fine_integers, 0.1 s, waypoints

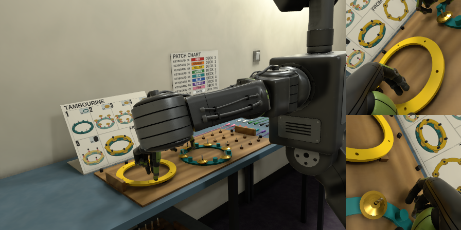R 538 51 21, 0 -1 -100, 78 63 0, 26, tips 16 19 108, 17 75 107, 7 43 70, -9 40 61, -21 39 55. L 413 316 57, 3 -1 -100, -92 38 -3, 38, tips 15 -20 124, 24 -73 125, 7 -73 125, -10 -40 66, -21 -39 60. Base. Camera -251 824 439, 71 -66 -22, -69 -72 -7
53768,5106,2061,13472,28300,-122,2554,1627,1886,10757,1691,7544,10748,658,4336,6992,-946,4008,6118,-2148,3936,5498,41282,31601,5676,-17380,25936,-395,3750,1505,-2048,12396,2353,-7305,12518,676,-7292,12482,-986,-4024,6626,-2134,-3881,6012,0,0,0

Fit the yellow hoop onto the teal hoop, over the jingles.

52910,3781,6976,13391,28360,-213,2968,1627,1586,10657,1630,7819,10769,658,4347,7358,-1018,4025,6538,-2148,3936,5698,41096,31609,5096,-17329,25961,-371,3758,1518,-2019,12401,2325,-7306,12487,679,-7303,12483,-989,-4024,6632,-2107,-3884,6021,2,-15,3
